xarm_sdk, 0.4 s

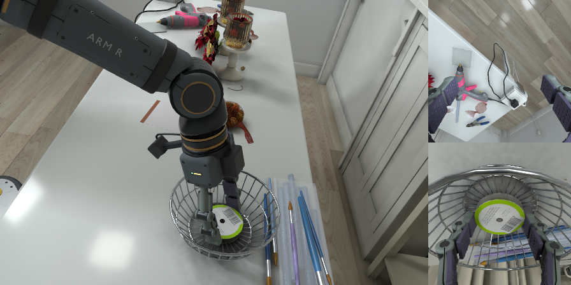R 400 -655 31, 14 -31 -94, 91 41 0, 65. L 641 216 299, 0 0 -100, 0 100 0, 106. Camera 117 -879 488, 55 53 -65, 77 -63 13
right.set_servo_cartesian([399.5, -654.8, 30.8, 179.9, 20.0, 114.2])
right.set_gripper_position(519)
left.set_servo_cartesian([641.2, 216.2, 298.9, 179.9, -0.1, -180.0])
left.set_gripper_position(850)

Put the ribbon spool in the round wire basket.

right.set_servo_cartesian([399.1, -653.5, 25.7, 180.0, 20.1, 114.1])
right.set_gripper_position(608)
left.set_servo_cartesian([641.0, 216.1, 299.0, 180.0, -0.1, -180.0])
